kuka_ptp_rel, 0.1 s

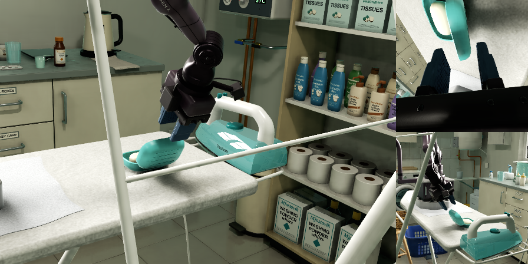R joints 33 50 12 90 20 55 -38, 420 -103 998, -1 47 -88, 0 -88 -47, 37. Camera -78 -807 1272, 59 75 -31, 80 -60 6

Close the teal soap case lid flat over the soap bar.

PTP_REL {A1 -0.19, A2 0.37, A3 0.02, A4 -0.08, A5 0.05, A6 -0.34, A7 0.02}
